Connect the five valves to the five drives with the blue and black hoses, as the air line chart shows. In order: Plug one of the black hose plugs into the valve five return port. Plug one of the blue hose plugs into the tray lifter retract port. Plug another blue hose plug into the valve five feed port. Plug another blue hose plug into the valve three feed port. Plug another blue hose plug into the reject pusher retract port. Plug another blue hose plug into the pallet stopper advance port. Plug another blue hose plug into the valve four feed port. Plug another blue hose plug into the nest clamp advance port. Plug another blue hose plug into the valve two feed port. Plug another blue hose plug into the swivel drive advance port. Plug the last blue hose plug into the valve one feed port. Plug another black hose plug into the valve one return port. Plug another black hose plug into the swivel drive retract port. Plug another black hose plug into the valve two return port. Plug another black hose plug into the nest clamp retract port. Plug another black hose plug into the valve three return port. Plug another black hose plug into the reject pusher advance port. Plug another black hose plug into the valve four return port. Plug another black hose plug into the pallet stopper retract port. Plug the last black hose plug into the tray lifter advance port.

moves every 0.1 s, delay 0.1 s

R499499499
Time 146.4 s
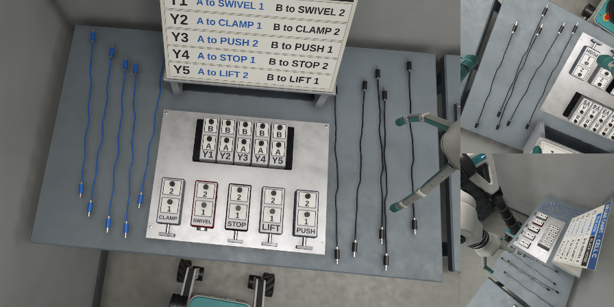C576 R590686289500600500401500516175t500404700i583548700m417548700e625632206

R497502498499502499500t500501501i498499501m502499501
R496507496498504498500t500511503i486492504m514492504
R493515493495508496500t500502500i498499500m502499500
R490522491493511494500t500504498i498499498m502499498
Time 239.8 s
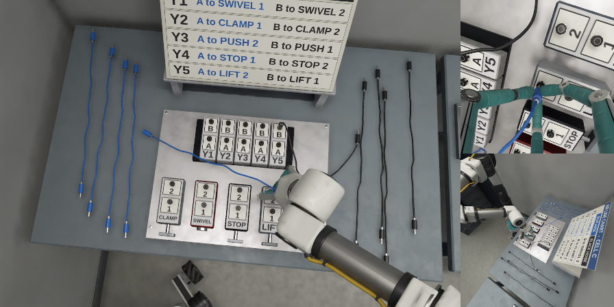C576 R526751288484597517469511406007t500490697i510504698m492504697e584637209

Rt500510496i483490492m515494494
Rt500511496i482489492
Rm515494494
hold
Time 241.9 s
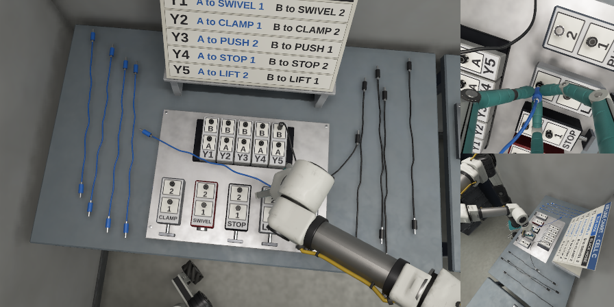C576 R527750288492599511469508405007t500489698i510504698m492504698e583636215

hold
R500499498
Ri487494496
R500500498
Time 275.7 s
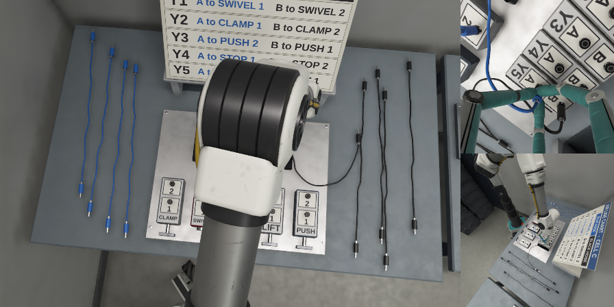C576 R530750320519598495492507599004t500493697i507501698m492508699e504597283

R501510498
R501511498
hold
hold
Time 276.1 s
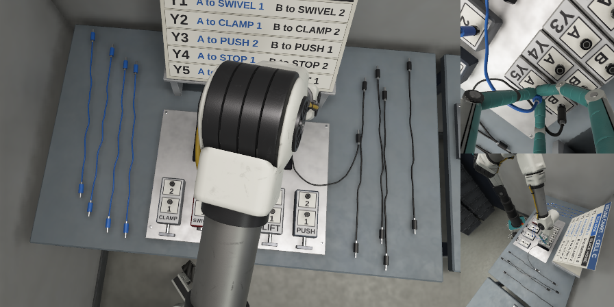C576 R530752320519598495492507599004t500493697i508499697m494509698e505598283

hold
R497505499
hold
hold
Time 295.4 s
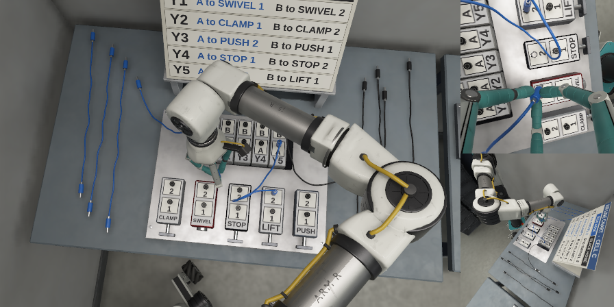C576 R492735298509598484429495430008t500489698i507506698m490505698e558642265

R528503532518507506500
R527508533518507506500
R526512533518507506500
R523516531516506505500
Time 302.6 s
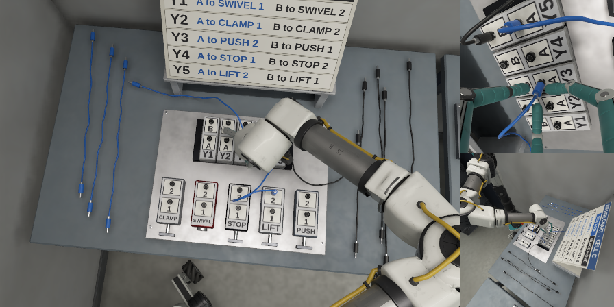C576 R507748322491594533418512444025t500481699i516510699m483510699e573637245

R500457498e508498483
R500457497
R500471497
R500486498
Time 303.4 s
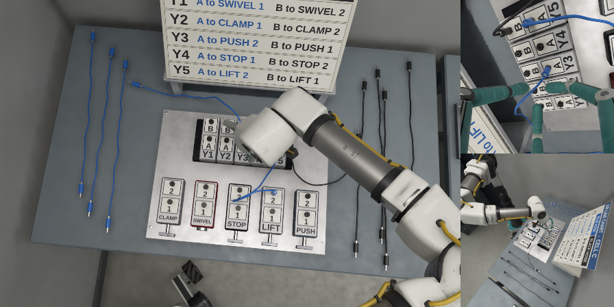C576 R508733321491594533418511444027t500480699i517510699m483510699e576635239

R491481501498492497500t500499500
R484480502497487496500t500503499i495497498m506496498
R479486501497482495500t500501500i499500500m501499500
R477492501496479494500t500503500i495498499m504497499
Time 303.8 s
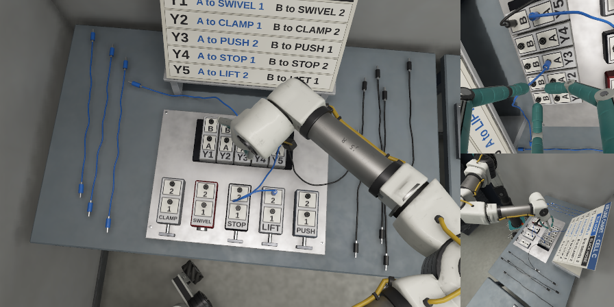C576 R505729322491595530425513435021t500482698i515508698m486508698e575635241

R476495501496478493500t500500501i502501501m498501501
R476495502496478493500t500502499i497498499m503498499
R475495501496478494500t500500501i501500501m499501501
R476494501496478494500i501501501m499501501
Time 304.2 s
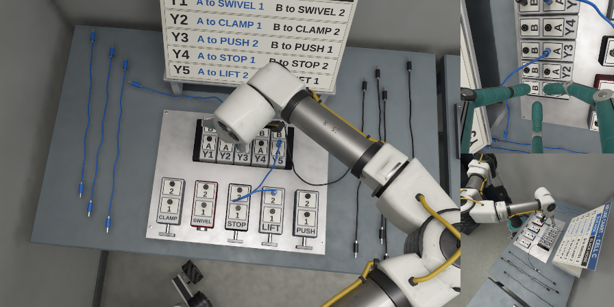C576 R497727322491597523445514418018t500483699i513508698m487507698e571637249

R477494501496478494500t500498501i502501501m499501501
R477494501496479494500t500500499m499500500
R476495501496479494500t500501500
R475495501496478493500t500501500
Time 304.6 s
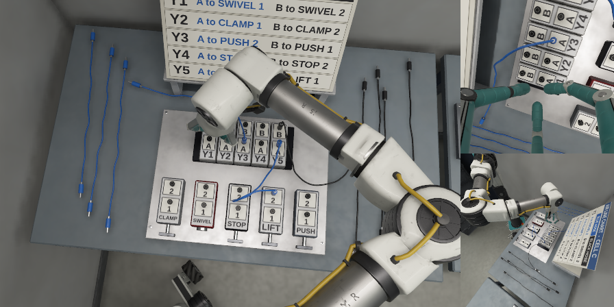C576 R489726322493599516469513406021t500482699i515509699m485508699e565640257

R475495502497478493500t500501500i499500500m501500500
R475495501497478493500
R475494501496478494500
R475494501496478494500t500505499i495497498m505497498
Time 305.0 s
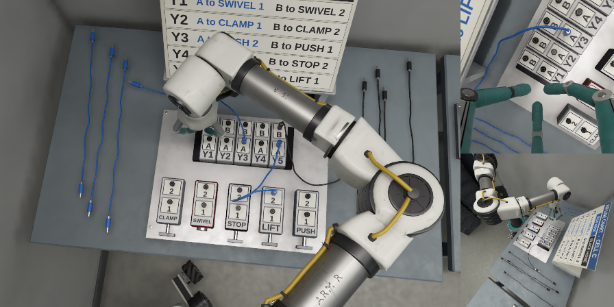C576 R481725323498599510495510401020t500483699i514509699m486508699e558643266

R475494501496478494500t500501500i499499500m501499500
R475494501496478493500t500503499i495497499m505497499
R476494501496479493500t500499501i502501501m498501501
R476494501496479493500i501501501m499501501e472503520
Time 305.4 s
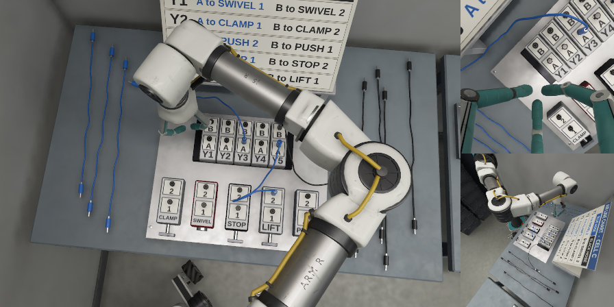C576 R473723323503600505522504402012t500487699i510506699m490506699e549646274

R476495501497478494500i501501501m499501501
R476496501497478494500i500500501m500500501
R476498501497478494500t500502500i499499500m501499500
R477500505498478494500t500501500
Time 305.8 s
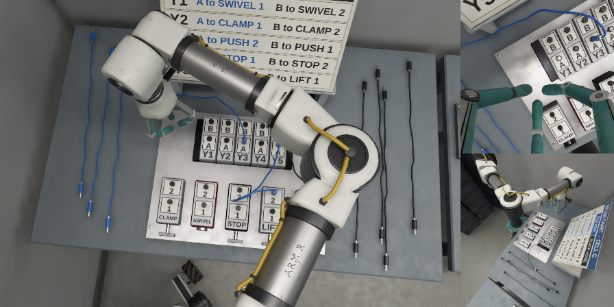C576 R465722324510599502546497411015t500485700i512507700m488507700e538647281

R479503508499478494500t500501499i498499499m502499499
R480508512501478495500t500501500i500499500m501500500
R481511515503478496500t500501500i499499500m501499500e479502510
R481513517504477497500t500505499i494497498m506497498
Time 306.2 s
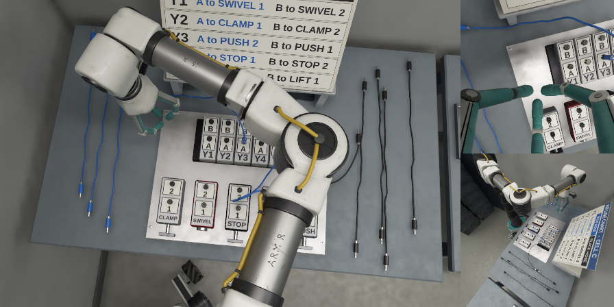C576 R458724328516599504567493426012t500487699i511506699m489506699e529649286

R481513517504477497500t500501500i499500500m501500500
R481514517504477497500
R481515517504478497500t500499501i501500501m499500501
R481515517505477497500i500500501m499500500
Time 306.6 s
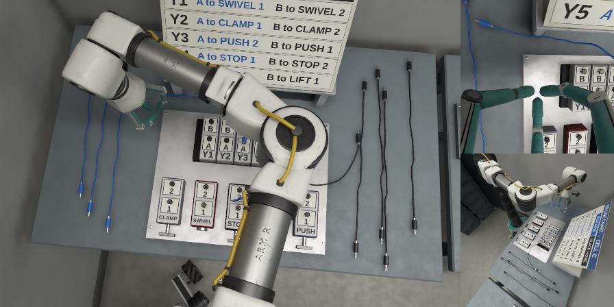C576 R452729335517598513584492447009t500489699i509506699m491506699e522650289

R482515517505477497500i500499500m500499500
R483514517504477497500t500501500i499500500
R483514517504478497500i499499499
R483514518504478497500t500505498i494497498m505497498
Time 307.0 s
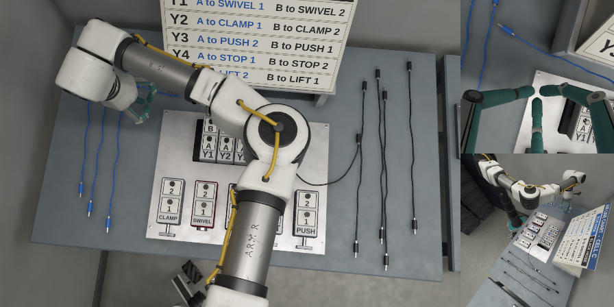C576 R446735342516596522595491471007t500490700i509505700m491505699e516652290

R484515518504477497500t500502500i499499500m502499500
R484515518504477497500t500504499i496498499m504498499
R484515518504477497500t500500501i500500501m500501501
R484515519505477497500t500504501i497498501m503499501
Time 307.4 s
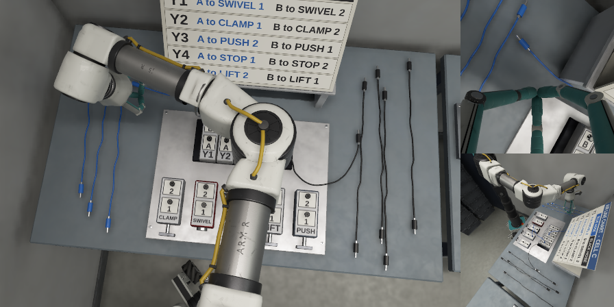C576 R440740349513595529599488496001t500493699i506503699m494503699e511654291

R484515519504478497500
R489518522504479497500t500502499i498499499m501499499
R494521524504481497500t500511495i487492494m513492494
R503526529504483498500t500522490i473484486m526485486
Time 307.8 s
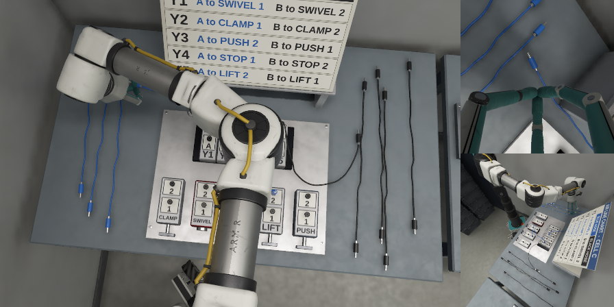C576 R435746357508593536596483521000t500494700i505503700m494503700e507656292

R510528532503485498500t500532484i461477476m538478477
R512530530502489499500t500533483i460476474m540477475
R511530524502492499500
R507527516
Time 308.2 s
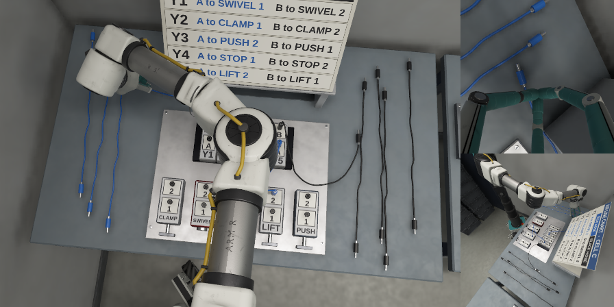C576 R437756368504592539591480536000t500497698i503503699m496503699e505660292

R505521508501497500500
R502513503
hold
hold
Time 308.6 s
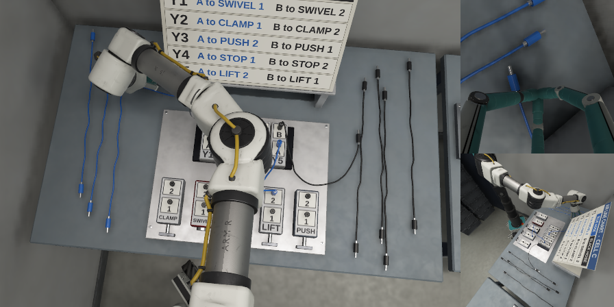C576 R439764371503592540590480539000t500497698i503503699m496503699e503664291

hold
hold
R500503498
R500507498
R500510498
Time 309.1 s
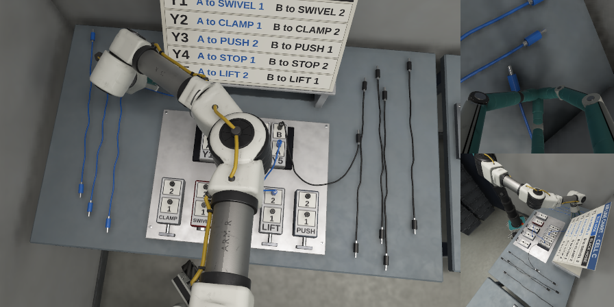C576 R439765371503591540590480539000t500497698i503503699m496503699e503664291

R500508498
R500505494501499500500
R500502489501498500500
R500500482502496500500
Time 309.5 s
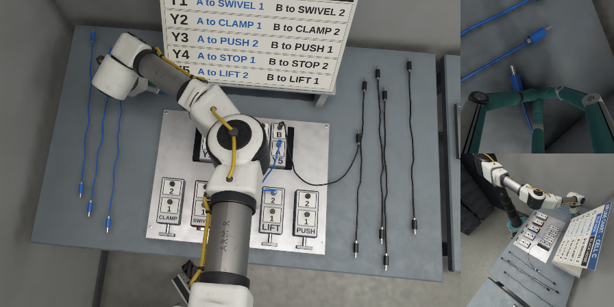C576 R439768371503591541590480540000t500498698i504503699m497504699e502666291

R500499476502495500500e516495499
R500499473502494500500
R500499472502494500500i460476474
R499499472502494500500
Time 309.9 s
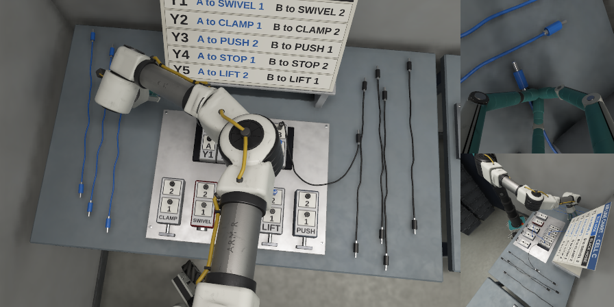C576 R439768364500590543587479544000t500498698i504503699m497504699e507664290

R500499472502494500500
R500499473502494500500
R500499476502495500500t500528487i463478478m535478479
R499499481502496500500t500521491i472483485m526483486
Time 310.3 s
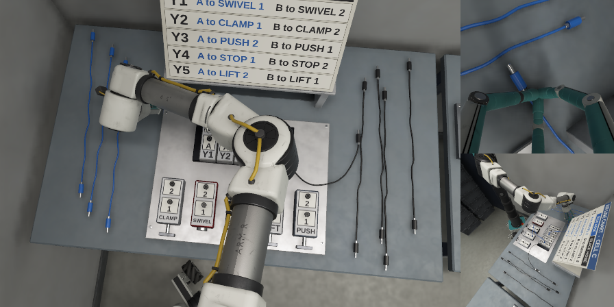C576 R438768355497589546584478550000t500498698i504503699m497504699e513663289

R499498486501497500500t500517494i478486489m521486490
R499493492t500512496i483489492m516489493
R500486496501498500500t500503499i494496497m505496498
R500480498503496500500t500493500i505502499m495502499
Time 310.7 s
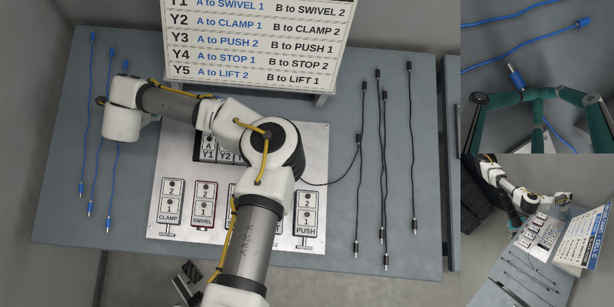C576 R438767351495588547582477552000t500496699i504503700m496503700e516662289

R502478498505494501500t500497500i502501500m498501500
R502481495508490502500t500493500i506503500m494503500
R502486493510487502500t500496501i504502501m497502501
R501490491511486502500t500492500i507504500m493504500
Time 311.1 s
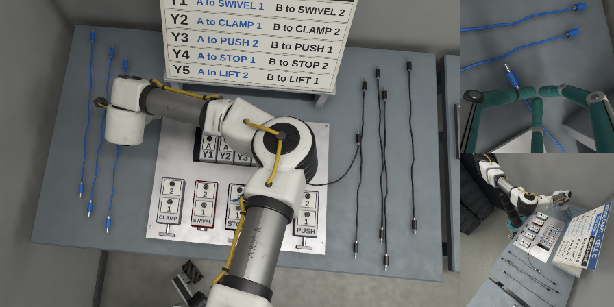C576 R438760351490585552578474557009t500489699i509505699m491505699e521659288

R501492491511487502500t500498500i502501500m498501500
R501494492509489502500t500494500i505503500m494503500
R501495494506492502500t500496500m496502500
R501497496504495501500
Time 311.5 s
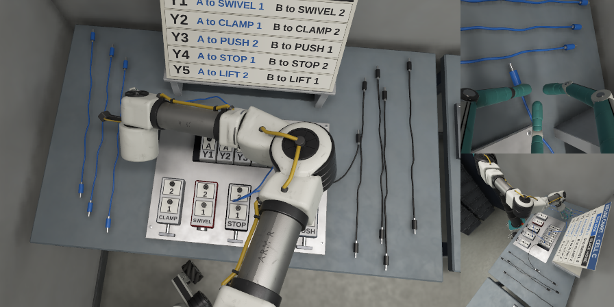C576 R438758349480578559569469565021t500482700i515509700m485509700e528658285

hold
hold
hold
hold
R500498499500496500500
